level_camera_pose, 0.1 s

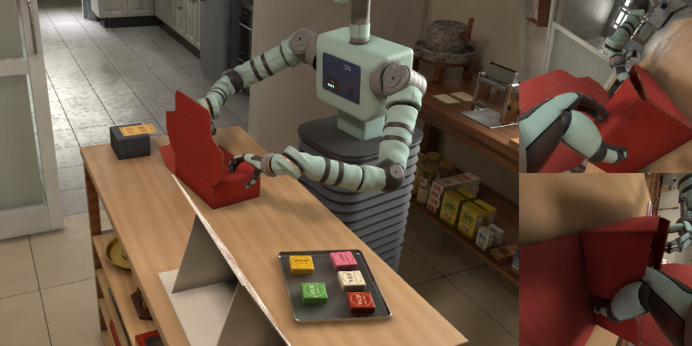R -177 859 1700, -59 75 -30, 56 12 -82, 0, tips 13 34 104, 18 43 105, 3 43 104. L -17 794 1514, -48 85 20, 63 49 -60, 52, tips 13 -9 105, 17 -73 105, 3 -73 106. Base. Camera 877, 2 46 89, 100 -5 0
R456715675441575470556512418000t500500500i500500500m500500500 L496699629452585520563549440052t500500500i500500500m500500500 B500500500

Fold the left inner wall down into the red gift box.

R455716675440574470556512418000t504533480i497475485m501494497 L494701630453587514561544434010t502469493i500521497m500513498
